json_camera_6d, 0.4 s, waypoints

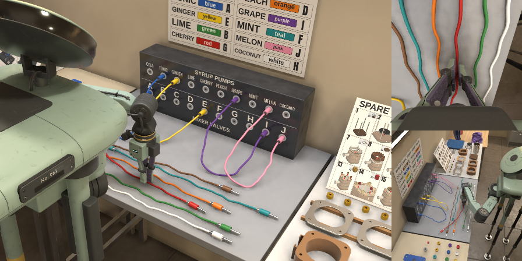R -158 145 1469, -5 85 53, -56 42 -72, 4. Base. Camera 923, 4 -85 -52
{"arm": {"position": [-0.158, 0.145, 1.469], "rotation": [0.830, 0.326, -0.453, -0.556, 0.417, -0.719], "gripper": 0.004}, "base": [0.000, 0.000, 0.000]}

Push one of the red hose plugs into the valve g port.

{"arm": {"position": [-0.158, 0.145, 1.470], "rotation": [0.830, 0.326, -0.453, -0.556, 0.417, -0.719], "gripper": 0.027}, "base": [0.000, 0.000, 0.000]}
